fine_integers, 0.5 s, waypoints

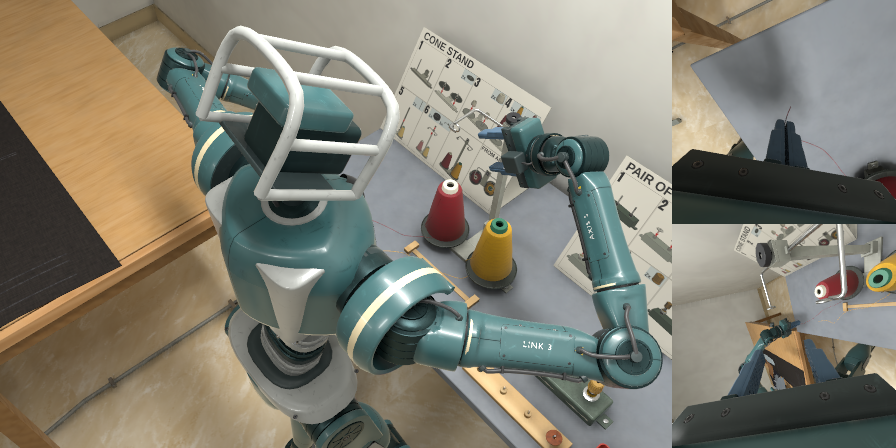R 414 -58 423, 3 82 -57, -2 -57 -82, 55. L 312 353 68, 2 -8 -100, 83 -56 6, 2. Base. Camera -283 -577 1271, 35 52 -78, 79 -61 -6
41382,-5807,42262,-21772,422,-235,5536,31181,35315,6825,27030,14272,-331,183,0,0,0

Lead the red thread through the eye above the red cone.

41383,-5807,42262,-21774,424,-237,5536,32066,30632,10809,29542,2198,673,577,0,-6,0
